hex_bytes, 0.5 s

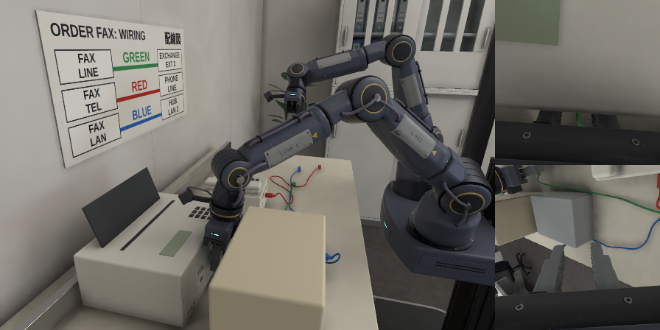R 128 245 933, -17 71 -68, 17 71 69, 28. L -57 446 599, -13 99 4, 24 -1 97, 26. Base. Camera 492, 1 34 94, 100 -2 0

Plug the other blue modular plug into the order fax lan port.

8169537747568A095CBF6802803753800800800C41800800800
